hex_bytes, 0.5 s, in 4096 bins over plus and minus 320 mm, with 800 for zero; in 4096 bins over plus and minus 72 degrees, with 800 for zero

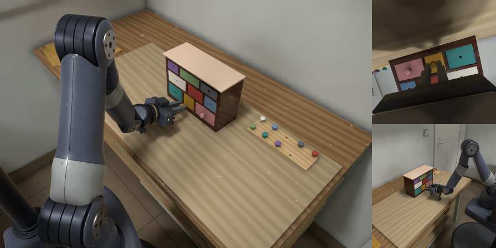R -14 684 747, 70 34 63, -67 1 74, 17. Base. Camera 747, 1 72 69, 100 -1 0

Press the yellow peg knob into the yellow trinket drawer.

7F88058187F88007FCFF6800800800
